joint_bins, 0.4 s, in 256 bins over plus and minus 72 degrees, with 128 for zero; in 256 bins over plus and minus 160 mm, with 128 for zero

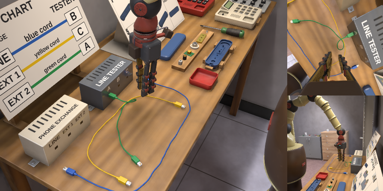R joints -8 26 31 91 1 30 -55, 590 78 87, 0 0 -100, 89 -46 0, 24. Torso joints 305. Camera 254 766 716, 33 -68 -66, -90 -45 1

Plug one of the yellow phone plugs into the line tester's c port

131 122 132 136 127 123 54 46 128
